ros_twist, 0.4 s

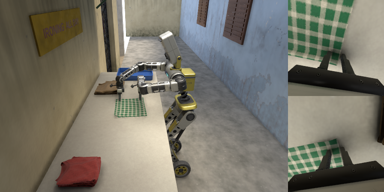R 558 -124 14, 5 5 -100, 0 -100 -5, 31. L 352 -125 14, 4 5 -100, -1 -100 -5, 33. Base. Camera 467 1630 923, -8 -89 -45, -100 9 -1

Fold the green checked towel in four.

right_twist: {linear: {x: 0.000, y: 0.016, z: 0.000}, angular: {x: 0.00, y: -0.01, z: 0.00}}
right_gripper: {position: 0.022}
left_twist: {linear: {x: 0.001, y: 0.017, z: 0.001}, angular: {x: -0.01, y: 0.01, z: 0.00}}
left_gripper: {position: 0.022}
cmd_vel: {linear: {x: 0.000, y: 0.000}, angular: {z: 0.000}}
